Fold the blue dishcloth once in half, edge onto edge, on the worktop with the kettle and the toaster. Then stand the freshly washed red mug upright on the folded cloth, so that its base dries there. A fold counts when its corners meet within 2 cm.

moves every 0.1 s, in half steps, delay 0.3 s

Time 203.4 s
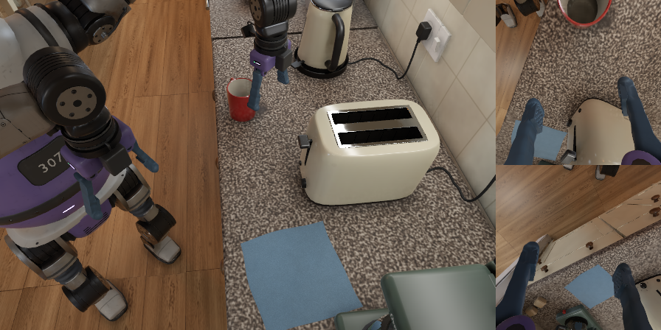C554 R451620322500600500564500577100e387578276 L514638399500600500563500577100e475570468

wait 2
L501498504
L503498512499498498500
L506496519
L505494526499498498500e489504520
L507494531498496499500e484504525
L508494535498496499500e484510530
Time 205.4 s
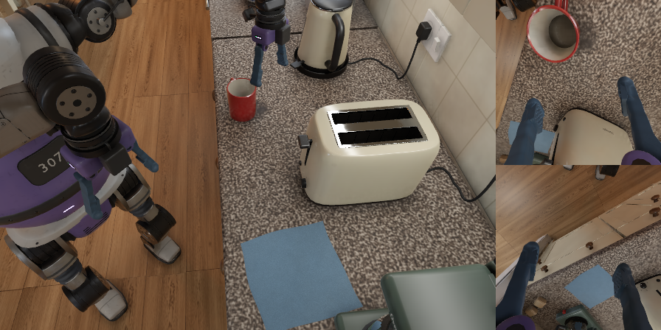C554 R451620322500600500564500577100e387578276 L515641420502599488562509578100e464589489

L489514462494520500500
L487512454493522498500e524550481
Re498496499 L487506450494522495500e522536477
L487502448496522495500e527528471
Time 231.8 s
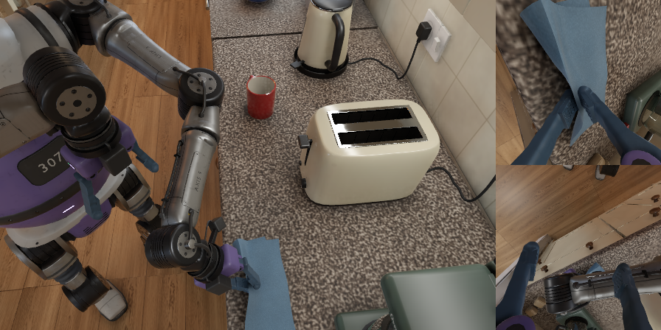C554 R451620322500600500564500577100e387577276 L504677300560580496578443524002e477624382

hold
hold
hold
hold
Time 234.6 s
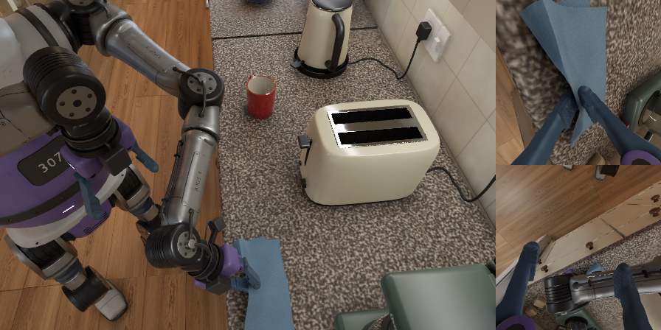C554 R451620322500600500564500577100e387577276 L504677300560580496578443524002e477624382

hold
hold
hold
hold
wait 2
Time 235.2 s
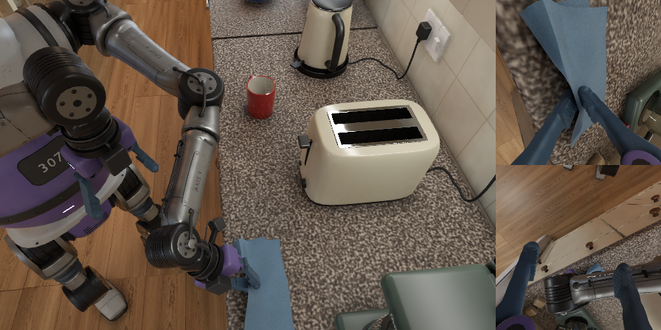C554 R451620322500600500564500577100e387577276 L504677300560580496578443524002e477624382

hold
hold
hold
hold
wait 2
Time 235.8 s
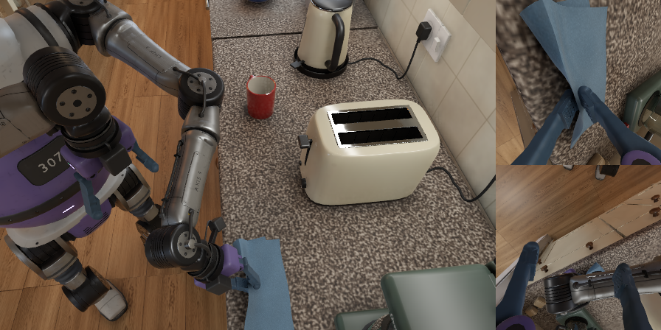C554 R451620322500600500564500577100e387577276 L504677300560580496578443524002e477624382

hold
hold
hold
hold
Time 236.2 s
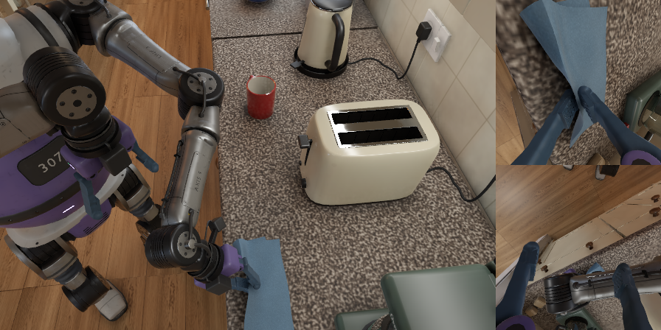C554 R451620322500600500564500577100e387577276 L504677300560580496578443524002e477624382

hold
hold
hold
hold
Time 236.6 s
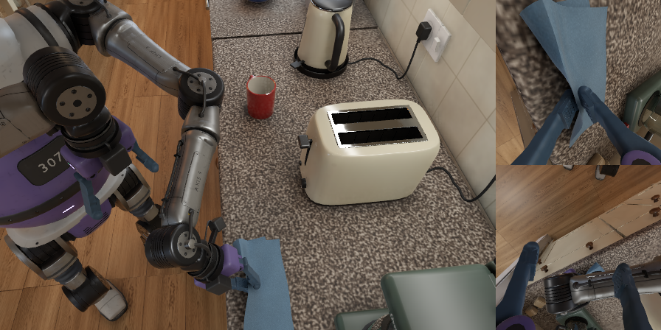C554 R451620322500600500564500577100e387577276 L504677300560580496578443524002e477624382

hold
hold
hold
hold
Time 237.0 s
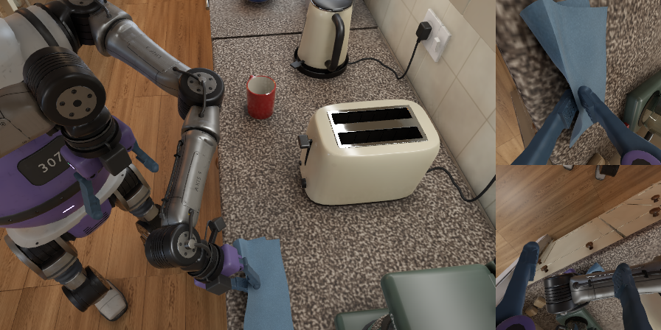C554 R451620322500600500564500577100e387577276 L504677300560580496578443524002e477624382

hold
hold
hold
hold
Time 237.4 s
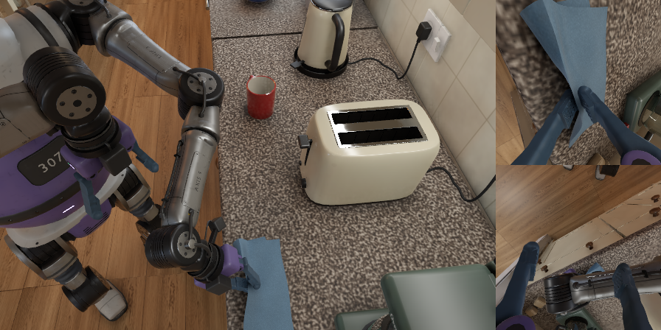C554 R451620322500600500564500577100e387577276 L504677300560580496578443524002e477624382

hold
hold
hold
hold
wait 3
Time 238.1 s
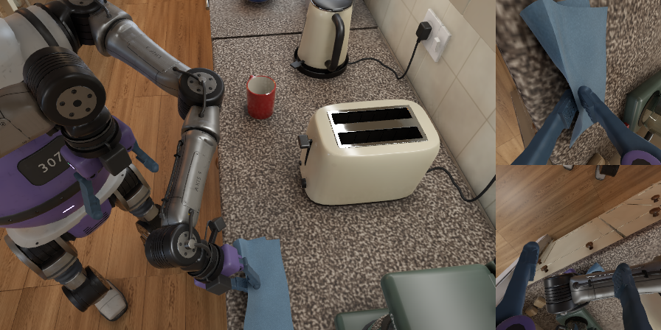C554 R451620322500600500564500577100e387577276 L504677300560580496578443524002e477624382

hold
hold
hold
hold
hold
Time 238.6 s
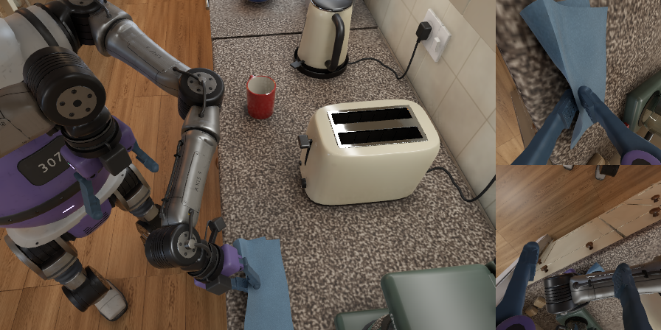C554 R451620322500600500564500577100e387577276 L504677300560580496578443524002e477624382

hold
hold
hold
hold
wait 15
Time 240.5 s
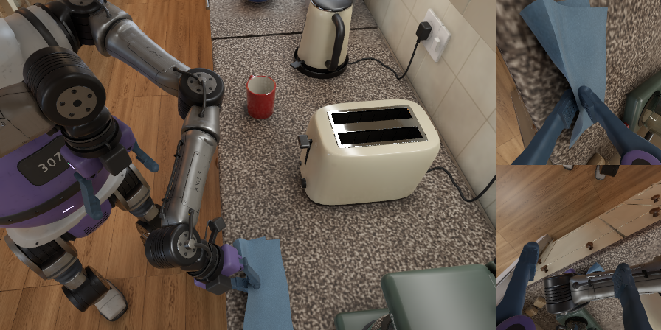C554 R451620322500600500564500577100e387577276 L504677300560580496578443524002e477624382

hold
hold
hold
hold
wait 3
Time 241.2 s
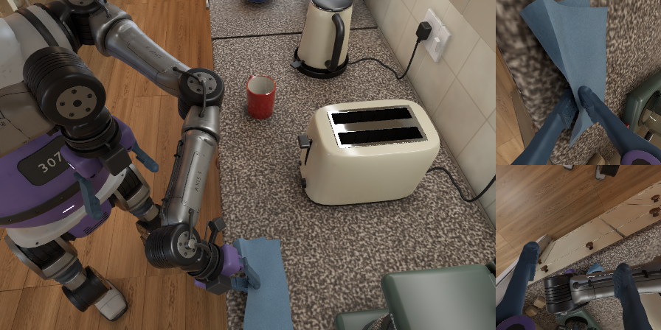C554 R451620322500600500564500577100e387577276 L504677300560580496578443524002e477624382

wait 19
R498498501 L500500500500502500518
R490486501 L500498500
R482470501 L500496500500500500500
R471454502 L500494500
R466448504 L500494500
R470454503 L493488498500498506500
R476466503e483474499 L487482498500498515508
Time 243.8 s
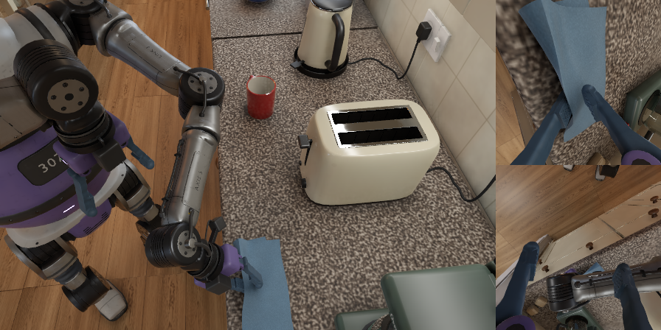C554 R449617322500600500564500577100e385576275 L504676300560580496579443523020e477624382

R488482501e488480501 L482476501501498525500
R496494501 L477472507501498531510
L480478523502498535500
L484488538502496537509
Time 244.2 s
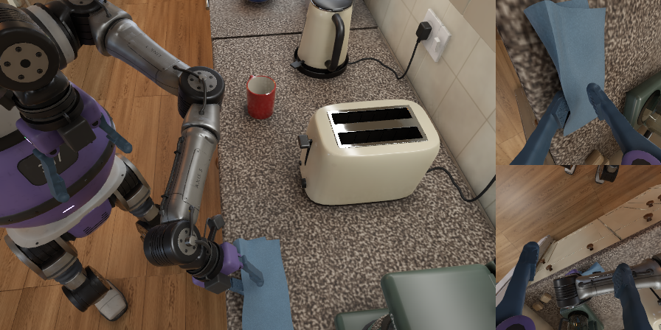C554 R443607323500600500564500577100e381570274 L503674300555583497581447524028e477623382

L487496550502496537500
L491500555500496537509
L492502552500496537500
L491508548502496535503
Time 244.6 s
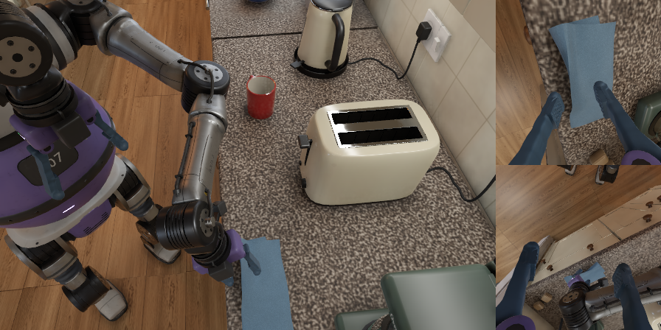C554 R442606323500600500564500577100e381569275 L498669305533594498591469526047e480622386

L494520535503498524500
L497534524502498514500
L497540511
L499538504501500502470
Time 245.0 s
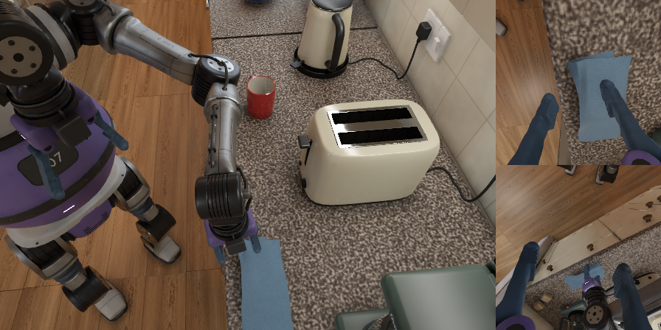C554 R442606323500600500564500577100e381569275 L496670316506600499596494528059e484625395

L500526500
L499510498499500498460
L499504498499500498460
L500504500
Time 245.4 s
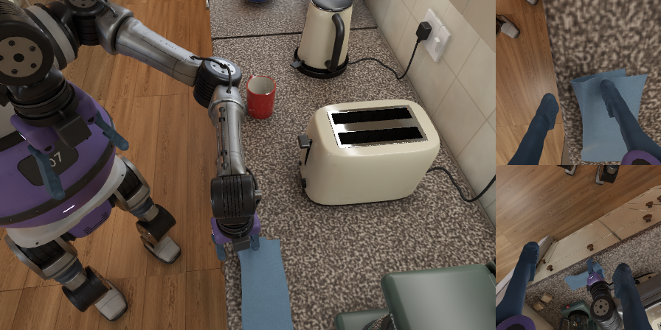C554 R442606323500600500564500577100e381569275 L496677319500600500596500529058e484629398

hold
L500500500503500495500
L500498500506500484500
L498498499507500475500e502486491
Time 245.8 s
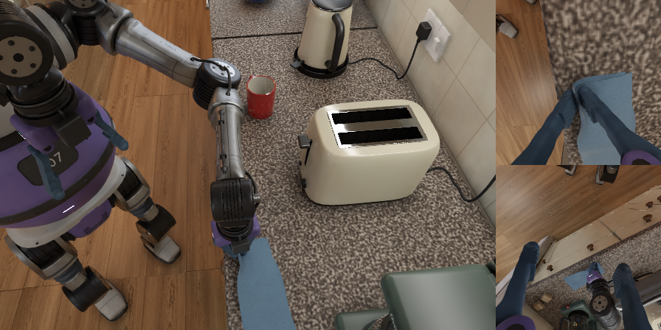C554 R442606323500600500564500577100e381569275 L495679319500600500596500529002e484630398

L496498499508500471500
L498496499509500468500
L498496499509500468500
L496496499510500470500
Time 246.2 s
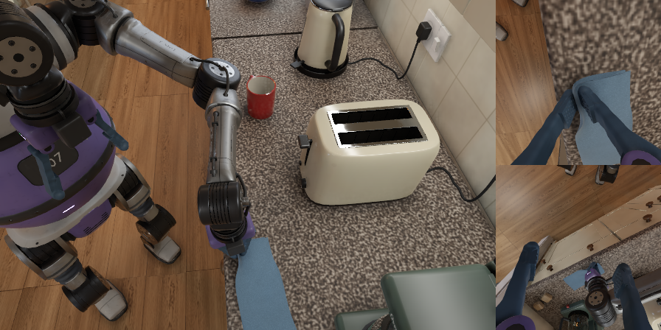C554 R442606323500600500564500577100e381570275 L495679319511599503595489529002e484628397

L496498499510500470500
L495498497510500470500
L498496499509500468500
L498496499509500468500
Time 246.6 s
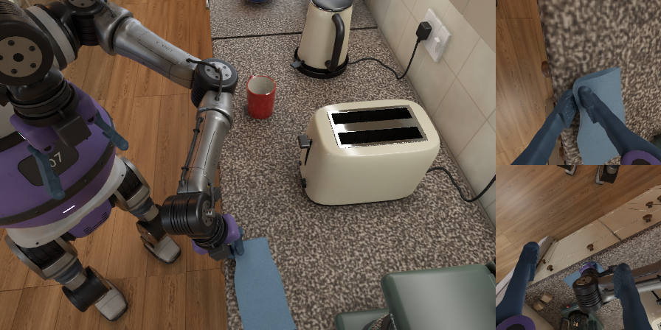C554 R442606323500600500564500577100e381570275 L495678319534594510590465527002e483627393

L496496499510500470500
L496494499509500472500
L498498501505500482500
hold
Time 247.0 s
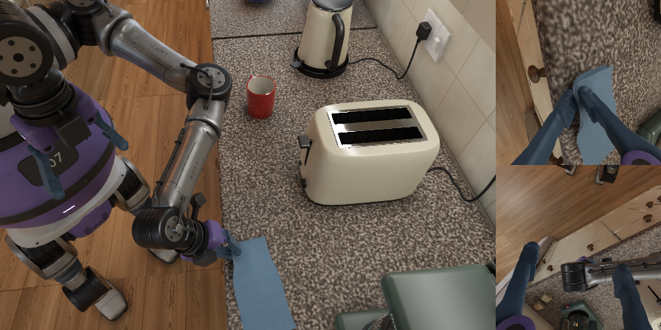C554 R442606323500600500564500577100e381570275 L494677318555582516579443524002e480626388

hold
hold
hold
hold
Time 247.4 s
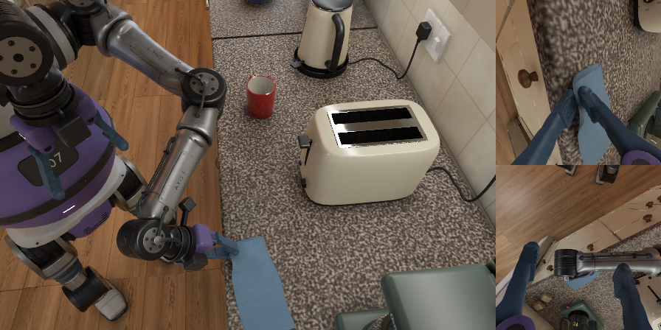C554 R442606323500600500564500577100e381570275 L493677318566573520570431521002e478626384

hold
hold
hold
hold
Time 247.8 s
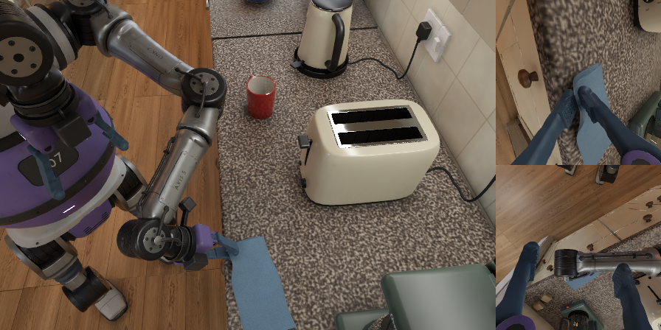C554 R442606323500600500564500577100e381570275 L493677318565573520570432521002e478626384

hold
hold
hold
hold
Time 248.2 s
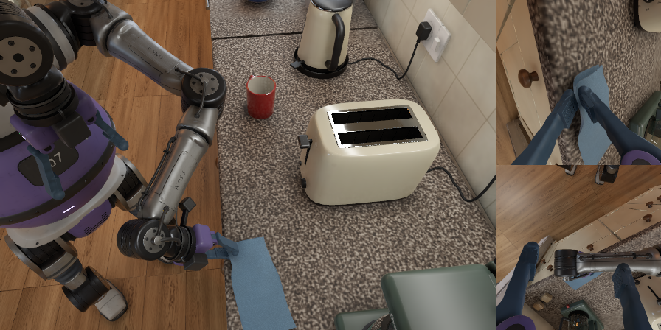C554 R442606323500600500564500577100e381570275 L493677318565573520570432521002e478626384

hold
hold
hold
L499500498
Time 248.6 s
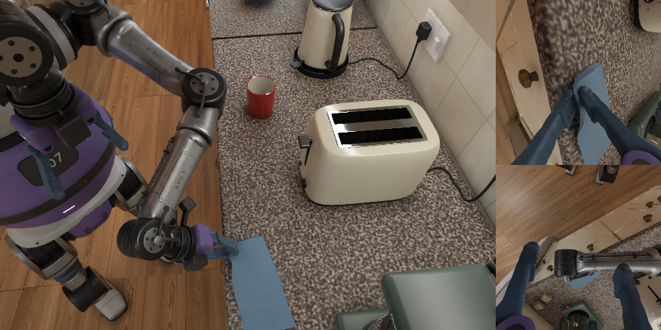C554 R442606323500600500564500577100e381570275 L493677318565573520570432521002e478626384

hold
hold
hold
hold
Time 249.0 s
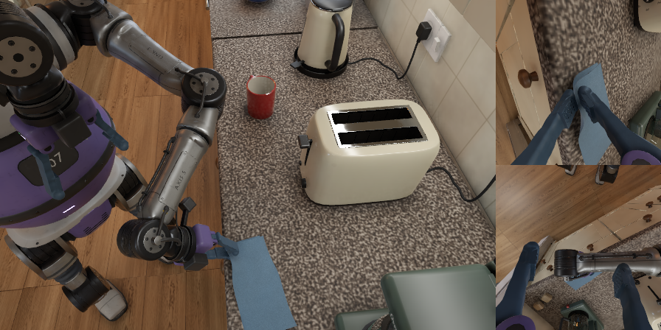C554 R442606323500600500564500577100e381570275 L493677318565573520570432521002e478626384

hold
hold
L500500500
hold
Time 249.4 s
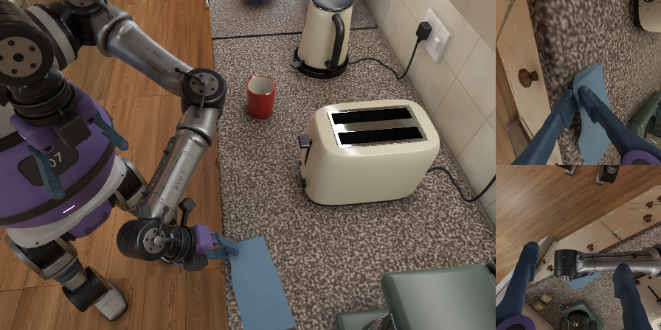C554 R442606323500600500564500577100e381570275 L493677318565573520570432521002e478626384

hold
hold
hold
hold
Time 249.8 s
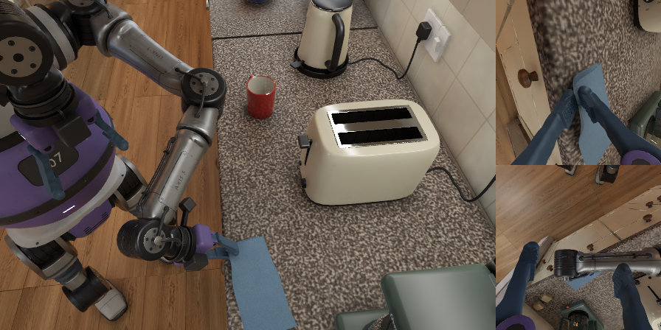C554 R442606323500600500564500577100e381570275 L493677318565573520570432521002e478626384

hold
hold
hold
hold
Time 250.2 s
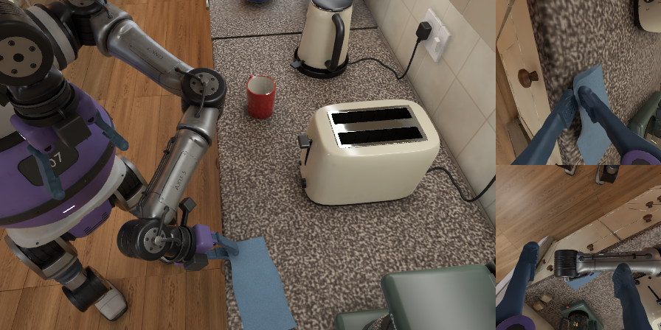C554 R442606323500600500564500577100e381570275 L493677318565573520570432521002e478626384

hold
hold
hold
hold
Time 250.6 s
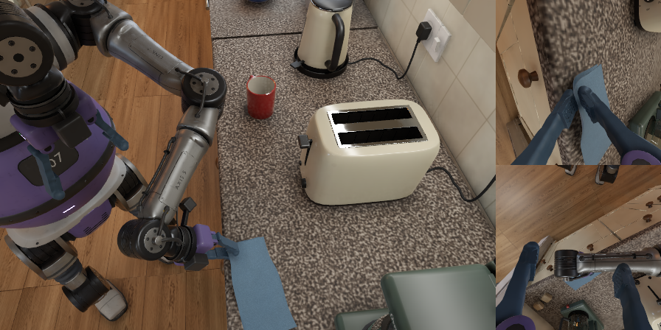C554 R442606323500600500564500577100e381570275 L493677318565573520570432521002e478626384

hold
hold
hold
hold
